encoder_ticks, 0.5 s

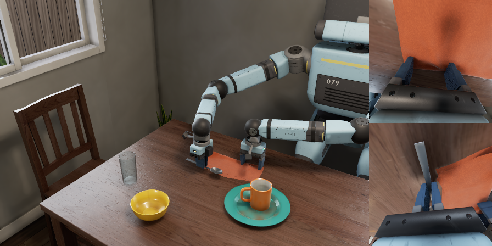R joints 68 42 -67 71 72 -92 -62, 723 -396 40, 0 0 -100, -100 4 0, 9. L joints 75 -18 -90 53 76 -86 78, 569 -239 14, 0 0 -100, 10 -99 0, 70. Torso joints 157. Camera 1816 352 939, -70 -53 -47, -59 81 -3
2819,2523,1286,2855,2866,1004,1340,9,2902,1840,1029,2656,2907,1074,2935,70,157

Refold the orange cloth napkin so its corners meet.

2819,2523,1286,2854,2866,1004,1340,0,2898,1853,1029,2673,2905,1074,2939,70,157
